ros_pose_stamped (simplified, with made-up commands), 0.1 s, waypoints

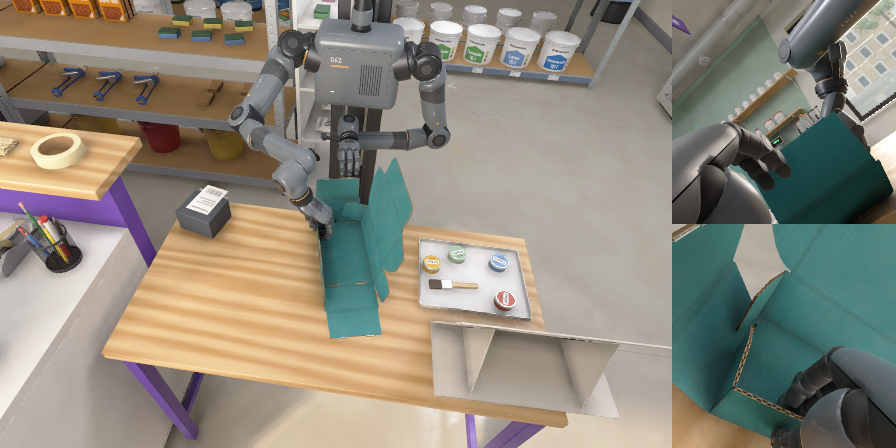R 582 -63 845, 0 -19 -98, -2 98 -19, 0, tips 18 47 120, 25 61 123, 6 66 124, -15 71 120. L 361 0 881, 75 9 -65, -64 -12 -76, 72, tips 17 -2 124, 28 -91 125, 6 -91 124, -17 -91 121. Base. Camera 1391 76 1752, -68 -6 -73, -13 99 3
right_pose: {position: {x: 0.5815, y: -0.0629, z: 0.8450}, orientation: {x: 0.011, y: -0.995, z: 0.095, w: 0.001}}
right_gripper: {position: 0.0000}
right_thumb: {thumb_x: 0.0177, thumb_y: 0.0473, thumb_z: 0.1195}
right_index: {index_x: 0.0248, index_y: 0.0609, index_z: 0.1231}
right_middle: {middle_x: 0.0056, middle_y: 0.0660, middle_z: 0.1240}
right_ring: {ring_x: -0.0147, ring_y: 0.0709, ring_z: 0.1205}
left_pose: {position: {x: 0.3612, y: 0.0004, z: 0.8811}, orientation: {x: -0.693, y: 0.586, z: -0.284, w: 0.308}}
left_gripper: {position: 0.0725}
left_thumb: {thumb_x: 0.0170, thumb_y: -0.0020, thumb_z: 0.1239}
left_index: {index_x: 0.0276, index_y: -0.0907, index_z: 0.1246}
left_middle: {middle_x: 0.0056, middle_y: -0.0911, middle_z: 0.1244}
left_ring: {ring_x: -0.0165, ring_y: -0.0908, ring_z: 0.1208}
base: {forward: 0.0000, left: 0.0000, turn_left: 0.000}

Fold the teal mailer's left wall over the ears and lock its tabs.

right_pose: {position: {x: 0.5635, y: -0.0700, z: 0.8443}, orientation: {x: -0.051, y: -0.994, z: 0.094, w: 0.006}}
right_thumb: {thumb_x: 0.0215, thumb_y: 0.0658, thumb_z: 0.1098}
right_index: {index_x: 0.0238, index_y: 0.0504, index_z: 0.1190}
right_middle: {middle_x: 0.0056, middle_y: 0.0573, middle_z: 0.1209}
right_ring: {ring_x: -0.0150, ring_y: 0.0705, ring_z: 0.1202}
left_pose: {position: {x: 0.3612, y: 0.0007, z: 0.8809}, orientation: {x: -0.693, y: 0.586, z: -0.283, w: 0.308}}
left_gripper: {position: 0.0729}
left_thumb: {thumb_x: 0.0171, thumb_y: -0.0029, thumb_z: 0.1239}
left_index: {index_x: 0.0274, index_y: -0.0900, index_z: 0.1249}
left_middle: {middle_x: 0.0056, middle_y: -0.0914, middle_z: 0.1244}
left_ring: {ring_x: -0.0169, ring_y: -0.0901, ring_z: 0.1208}
base: {forward: 0.0000, left: 0.0000, turn_left: -0.001}
